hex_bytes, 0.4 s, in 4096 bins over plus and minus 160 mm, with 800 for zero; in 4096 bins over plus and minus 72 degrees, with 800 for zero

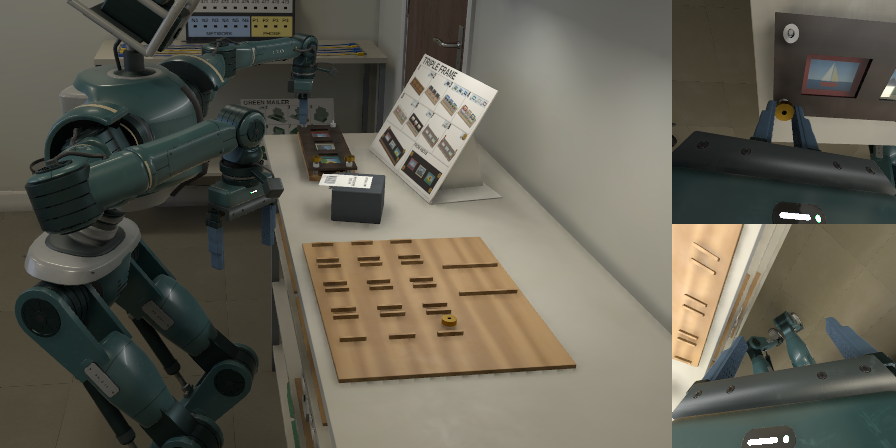R -137 573 1236, 0 100 0, -60 0 -80, 110. L -76 652 2306, 0 100 0, -4 0 -100, 23. Base. Camera 1513, 1 39 92, 100 -3 0

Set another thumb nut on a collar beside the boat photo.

8008008008008008000007FC8037FB800800800AD1800800800
